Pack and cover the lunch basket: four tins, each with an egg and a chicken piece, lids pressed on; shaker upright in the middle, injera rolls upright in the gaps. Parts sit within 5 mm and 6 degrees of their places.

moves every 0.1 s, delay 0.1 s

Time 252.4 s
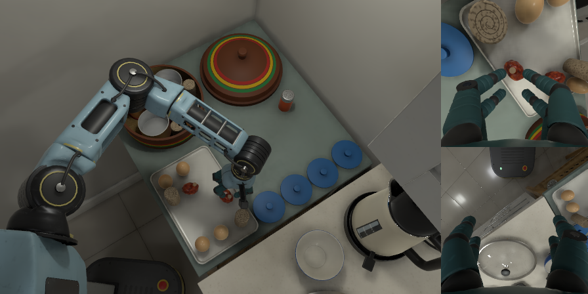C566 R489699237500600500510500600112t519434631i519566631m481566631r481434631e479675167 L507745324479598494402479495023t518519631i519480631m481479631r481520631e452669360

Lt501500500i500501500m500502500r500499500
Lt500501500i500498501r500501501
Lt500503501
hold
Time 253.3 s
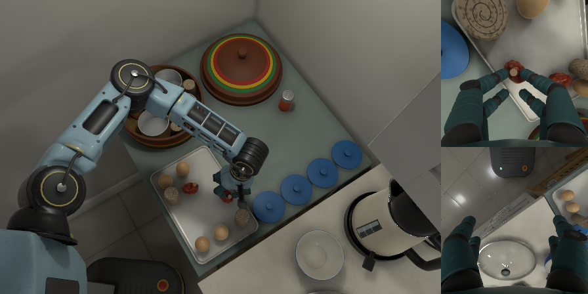C566 R489699237500600500510500600112t519434631i519566631m481566631r481434631e479675167 L506748325479598494402479495013t519515631i519485631m481484631r481514631e452670360

Lt500495500i500505500m500504500
Lt500499500m500504500
Lt500498499i500503499m500501500r500497499
Lt500495498i500508497m500505498r500493497
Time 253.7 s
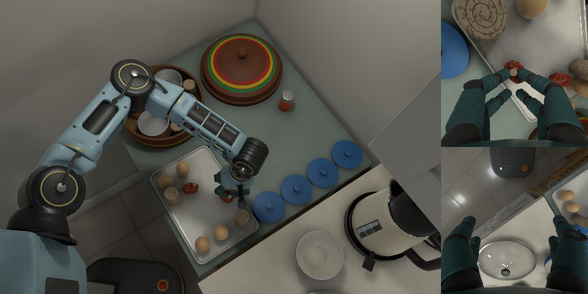C566 R489699237500600500510500600112t519434631i519566631m481566631r481434631e479675167 L506748325479598494402479495009t519513632i519488632m481488631r481510631e452670360

Lt500492496i500511495m500508496r500490495
Lt500492497
Lt500492497i500511495m500506497
hold
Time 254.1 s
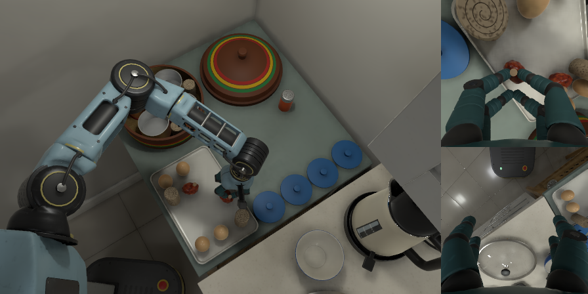C566 R489699237500600500510500600112t519434631i519566631m481566631r481434631e479675167 L506749325479598494402479495007t519511631i519488631m481492629r481504629e452670360

hold
L499488499
L498475500500499500500
L494456505500496500500t500494498i500509496m500504499r500496499
L485444513500491500500i500508497m500503499r500497499
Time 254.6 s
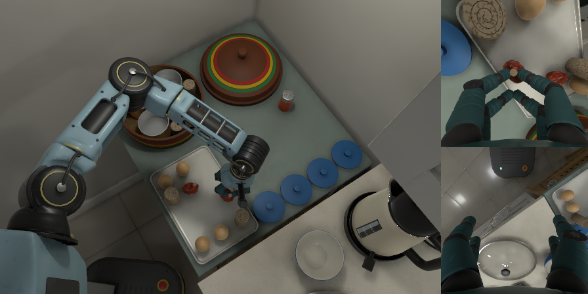C566 R489699237500600500510500600112t519434631i519566631m481566631r481434631e479675167 L506744325479598494402479495007t519511631i519488631m481492629r481504629e451669360

L470447529500483500500i500510497m500504499r500496499
L456460543500476500500t500493498i500511496m500505498r500495498
L445477554499470501500t500493497i500512495m500506497
L440489559499467501500
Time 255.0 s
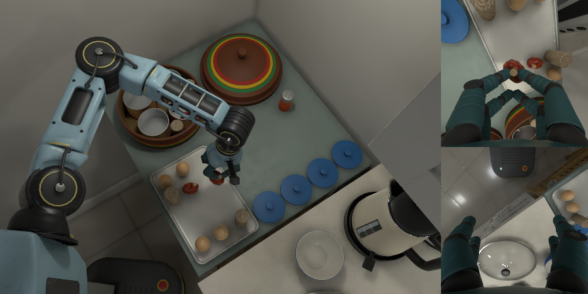C566 R489699236500600500510500600112t519434631i519566631m481566631r481434631e479675167 L499729333481598491404480479007t519511631i519488631m481492629r481504629e439659365

L438496561499464501500r500495497e433458494
L438498561500462501500t500494498i500510496m500504499r500496498e438464488
L438499560500461501500t500493497m500505498
L438499560501461501500i500511495r500495497
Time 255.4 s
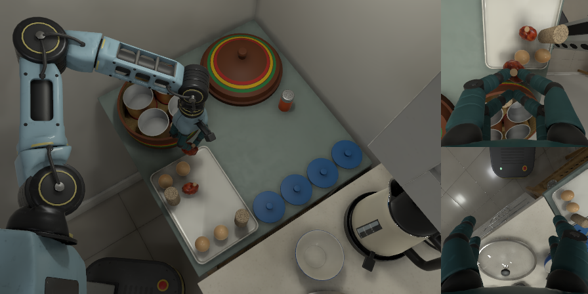C566 R489699237500600500510500600112t519434631i519566631m481566631r481434631e478675167 L477727356487598482423479439007t519511631i519488631m481492629r481504629e416644365

L438499561501462500500
L438499561501463500500t500495498i500508497m500502499r500498499
L438500560500466500500t500494498i500509496m500504499r500497499e471495486
L440501558500470501500t500495498i500508497m500503499r500498499e478502490
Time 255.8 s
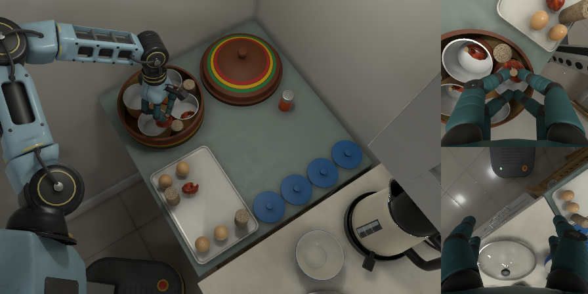C566 R489699237500600500510500600112t519434631i519566631m481566631r481434631e478675167 L457727377496598479457479412007t519511631i519488631m481492629r481505629e400636359

L447505551501476501500t500494498i500509496r500496498
L458508540501483501500t500493498i500510496m500505498r500495498
L474506525501490501500i500511495m500506497r500494497
L487503511t500493497
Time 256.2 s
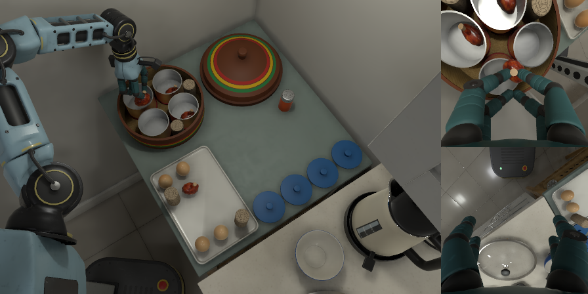C566 R489699237500600500510500600112t519434631i519566631m481566631r481434631e478675167 L440729394502598478483479404007t519511631i519488631m481492629r481505629e394637356

hold
Lt500495498i500508497m500502499r500498499
L499499499t500497499i500505498m500499500r500500501
hold
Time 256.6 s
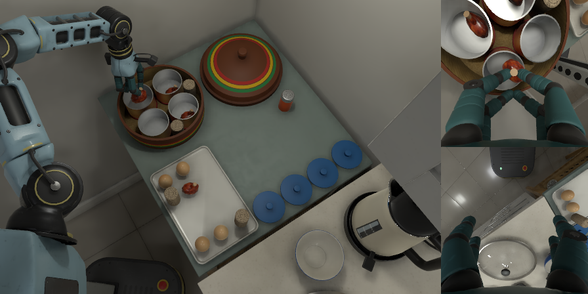C566 R489699236500600500510500600112t519434631i519566631m481566631r481434631e478675167 L438729396502598478485479403007t519511631i519488631m481492629r481505629e394638356

L499508499
L500523499m500501500
L500535498500499500500
L500540499
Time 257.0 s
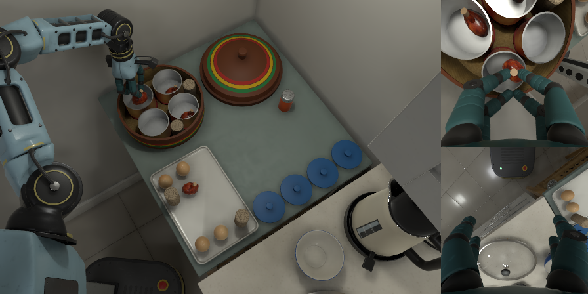C566 R489699236500600500510500600112t519434631i519566631m481566631r481434631e479675167 L438732396502598478485479403007t519512631i519488631m481490629r481505630e395639357

L499536499t500495498i500507497m500503499r500498498
L499527499501499500500i500508497m500504499r500497498
L499517499t500494498i500509497r500496498
Lt500493498i500510496m500505498r500495498
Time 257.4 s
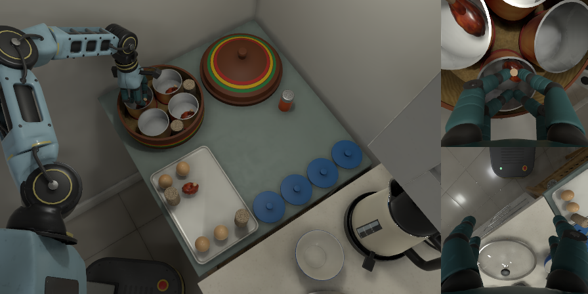C566 R489699237500600500510500600112t519434631i519566631m481566631r481434631e478675167 L438746396502598478486478403007t519511631i519488631m481491630r481505629e399644360

Lt500494497m500504498r500496498
Lt500497499i500506498m500501500r500499500
Lm500499500r500500499
Lr500499500
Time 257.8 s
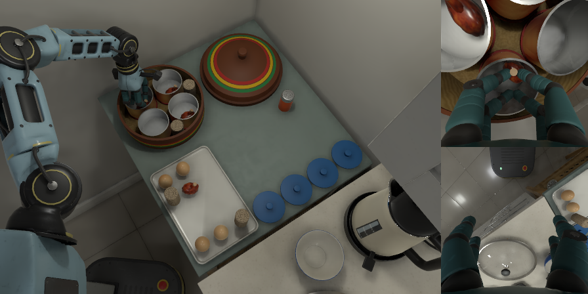C566 R489699236500600500510500600112t519434631i519566631m481566631r481434631e478675167 L439747396502598479487479403007t519511631i519488631m481491630r481505629e400645361

Lt500497499i500504499m500501500r500499500
Lt500499500i500502500m500501500
L499498499t500501500i500499500m500499500r500501500
Lt500503500i500497500m500497500r500503500
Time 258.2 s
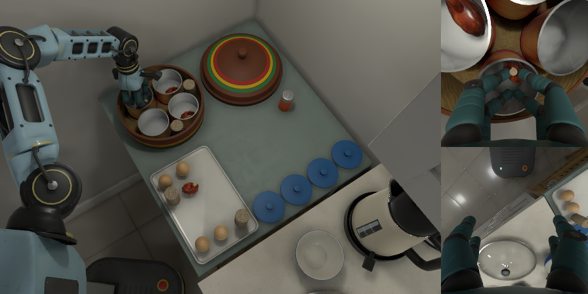C566 R489699237500600500510500600112t519434631i519566631m481566631r481434631e478675167 L439747396502598479487479403008t519512631i519487631m481491630r481505630e400645361

L499497499t500505500i500496500m500496500r500505500
L501493500
L503487500t500502500m500497501r500507501
L504472499501501501500m500497501r500506501
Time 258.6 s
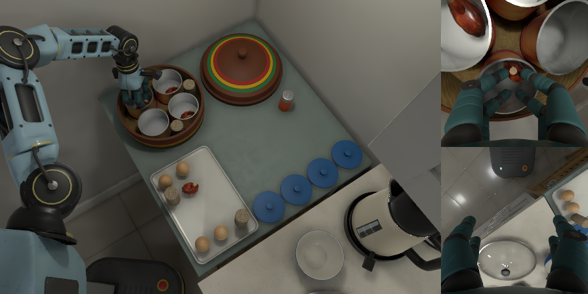C566 R489699237500600500510500600112t519434631i519566631m481566631r481434631e478675167 L439746396502598479487479403016t519516631i519484632m481487630r481509630e399645361

L507460493502503503500r500505501
L518460473504508509500r500503501e500474493
L532469452507512515500i500500499m500498500r500502500e512474497
L543483436511517521500e530480505
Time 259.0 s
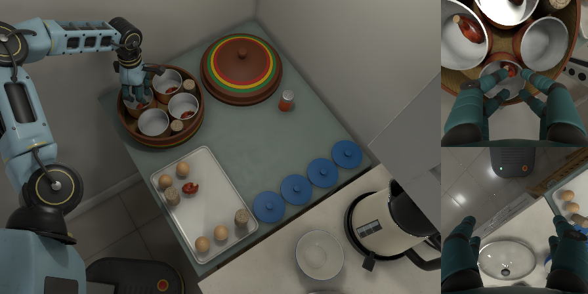C566 R489699237500600500510500600112t519434631i519566631m481566631r481434631e478675167 L443734392495598482483481403017t519517631i519483632m481485631r481515631e398639358

L547493429514519524500m500499500r500501500e546493513
L548499426516520525500e557513520
L547502426517519524500
L547503427518517522500
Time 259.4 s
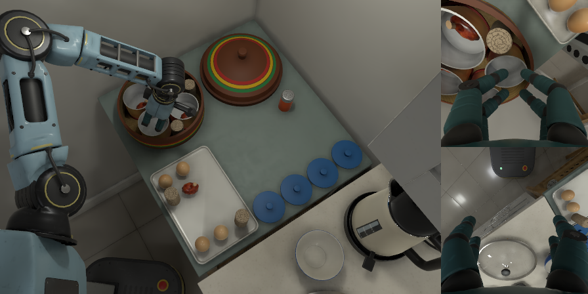C566 R489699236500600500510500600112t519434631i519566631m481566631r481434631e479675167 L458731369466594502466490407017t519517631i519483631m481483631r481516631e411635361

L545504429517515519500
L539507437514512515500
L531509449511509511500
L518508467
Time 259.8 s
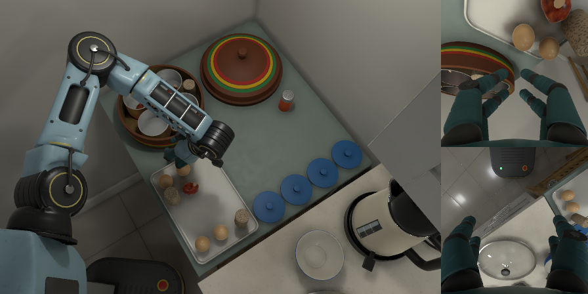C566 R489699237500600500510500600112t519434631i519566631m481566631r481434631e478675167 L472733347450582527451498413017t519517631i519483631m481483631r481516631e435655366

L508504483503502503500
hold
hold
hold
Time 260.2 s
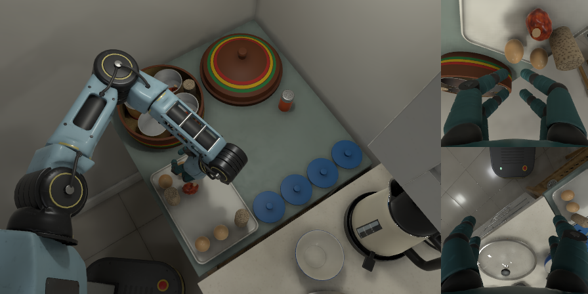C566 R489699237500600500510500600112t519434631i519566631m481566631r481434631e478675167 L475735341447579531449500414017t519517631i519483631m481483631r481516631e444666363

hold
hold
L499500500t500506500i500494500m500494500r500506500
L497503501t500512500i500489500m500488500r500512500
